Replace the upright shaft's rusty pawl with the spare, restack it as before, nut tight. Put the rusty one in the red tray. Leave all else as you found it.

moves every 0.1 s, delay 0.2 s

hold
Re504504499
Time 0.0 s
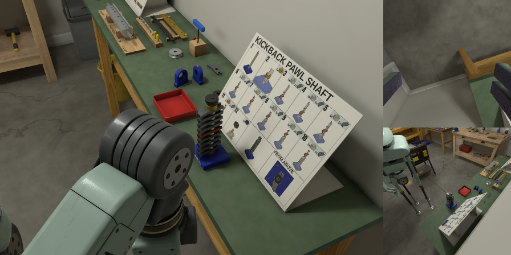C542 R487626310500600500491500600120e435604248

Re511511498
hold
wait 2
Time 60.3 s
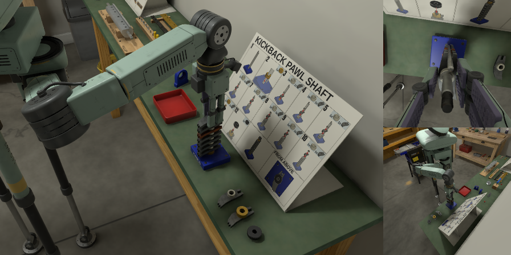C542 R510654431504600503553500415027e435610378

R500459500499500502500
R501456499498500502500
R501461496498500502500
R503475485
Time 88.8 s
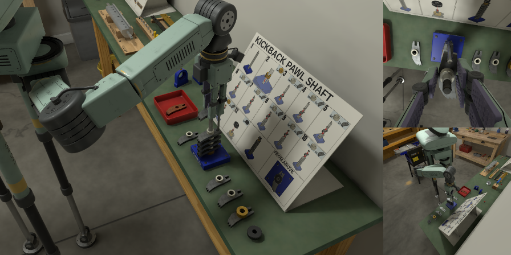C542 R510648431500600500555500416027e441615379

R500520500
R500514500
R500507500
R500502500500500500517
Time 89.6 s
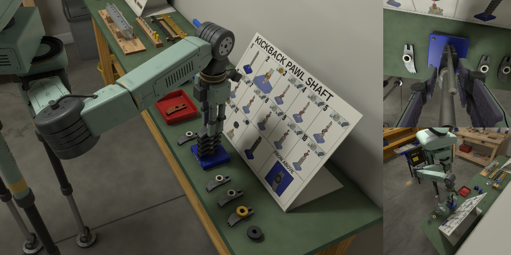C542 R510661431500600500554500416033e439616377

hold
hold
hold
R500491500
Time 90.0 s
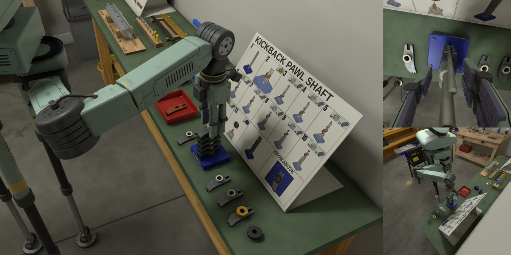C542 R510661431500600500554500416044e439616377

R500480500
R500469500
R500462500
R500459500
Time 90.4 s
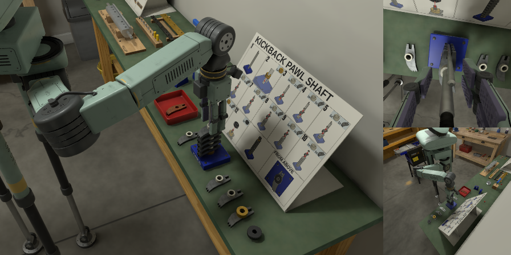C542 R510657431500600500554500416044e439614378

R500459501
R498464502
R496470505
R489481515
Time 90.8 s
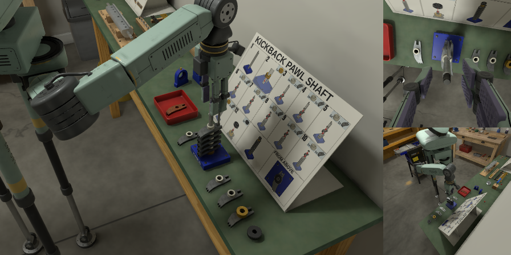C542 R510640431500600500554500416044e439607381

R482493525
R477504531
R475512534
R480526526
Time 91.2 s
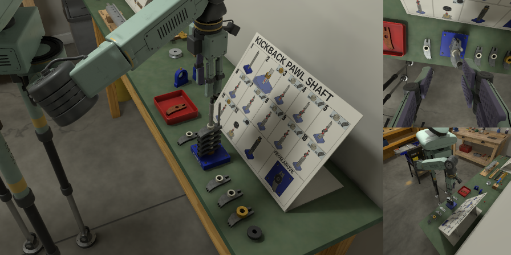C542 R505632437500600500555500416044e439601384

R488539517501501501500
R494547509
R497550505501501500500
R498551503
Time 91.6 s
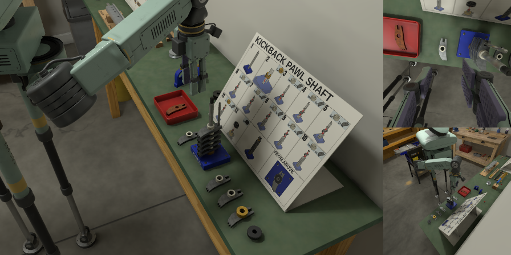C542 R497642448500600499554499416044e438603383

R498551502
R498549502
R499545502
R499533501
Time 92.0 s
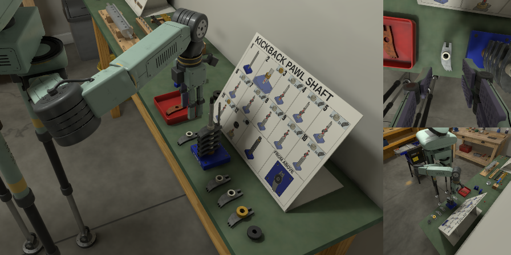C542 R496664450500600500553500415044e440612379

R499523500
R500511500
R500504500
hold
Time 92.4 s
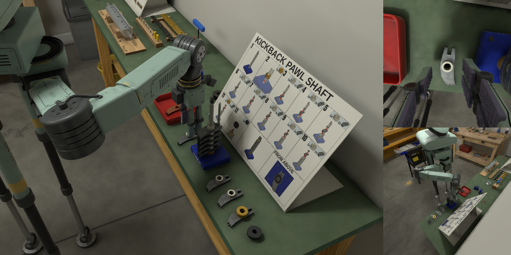C542 R495679450500600500553500415044e441618378

hold
R500508500
R500516500
R500519500
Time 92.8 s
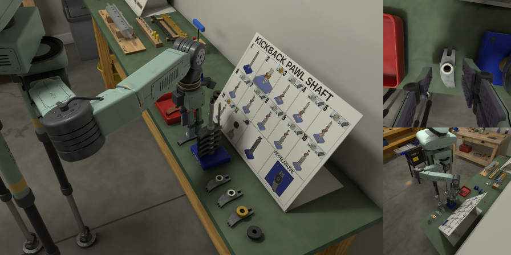C542 R495681450500600500553500415044e441618378

R500516500
R500509500
R500503500
hold
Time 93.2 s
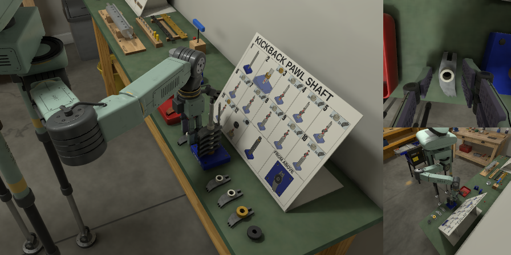C542 R495688450500600500553500415044e442621377

R500500500500500500481
hold
hold
hold
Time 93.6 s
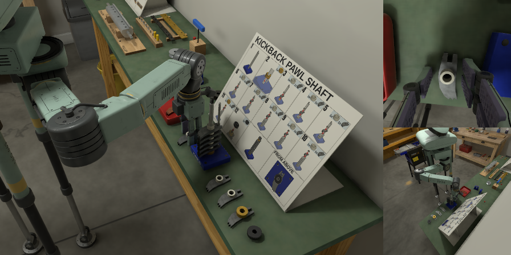C542 R495688450500600500553500415042e442622377

hold
hold
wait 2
R500490500
R500479499
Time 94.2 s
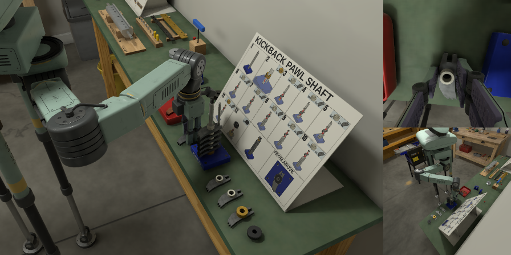C542 R495689450500600500553500415027e442622377

R500466499
R500456499
R501450500
R501449499
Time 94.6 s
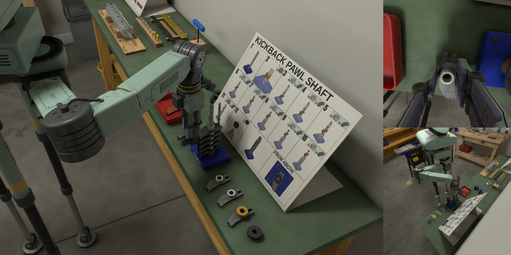C542 R495680450500600500553500415027e441618377

R502448498
R502449497
R503447496
R505449494
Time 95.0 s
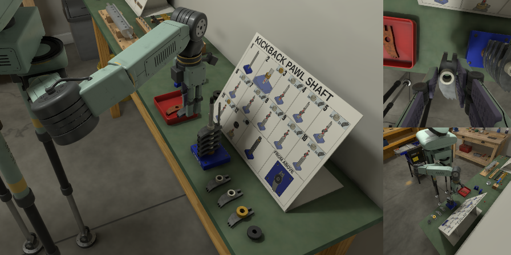C542 R496658450500600500553500415027e438609380

R510457487
R516468478
R523483470
R526495466
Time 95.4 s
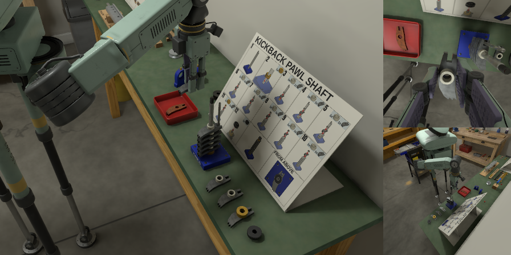C542 R498636446500600501553500415027e437601384

R521502471
R515502479
R507502489
R502501497
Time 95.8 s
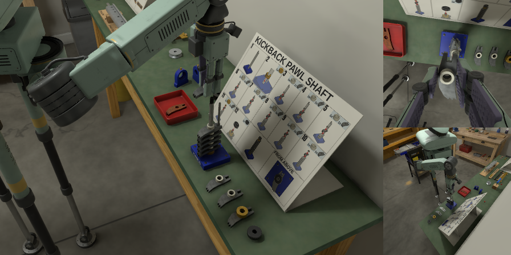C542 R508632434500600501553501415027e439602384

hold
hold
R500504500500499500500
R501508500
